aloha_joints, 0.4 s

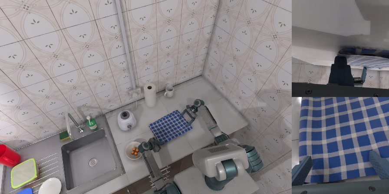R joints 28 18 68 58 -104 -86, 613 -272 890, -9 67 -74, 99 0 -12, 103. L joints 7 -9 94 46 -93 101, 513 0 887, 7 -83 -56, 100 8 -1, 0. Torso joints 857. Camera -10 277 2236, 60 -20 -77, -41 -91 -8
[0.123, -0.165, 1.636, 0.808, -1.617, 1.770, 0.00, 0.490, 0.307, 1.184, 1.018, -1.822, -1.496, 0.94, 0.857]

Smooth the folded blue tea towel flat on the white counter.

[0.122, -0.165, 1.636, 0.808, -1.617, 1.769, 0.00, 0.559, 0.286, 1.082, 0.980, -1.808, -1.535, 0.94, 0.857]
